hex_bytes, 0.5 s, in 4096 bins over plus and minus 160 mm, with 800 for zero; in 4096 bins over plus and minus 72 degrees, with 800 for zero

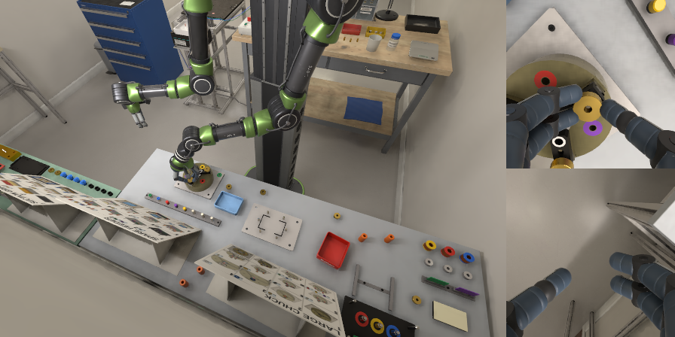R -605 846 915, 1 100 0, 34 0 -94, 34, tips 0 -26 146, 12 25 147, -12 25 146. L -316 867 569, 0 100 0, -92 0 -39, 16, tips 0 17 144, 12 -16 146, -12 -17 146. Base. Camera 1808, -4 81 58, 100 4 0

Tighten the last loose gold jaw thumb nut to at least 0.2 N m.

800800800800800800BA780080080080080080080080080080C801801805806802DFC8008AC83880077983080078382A800800800
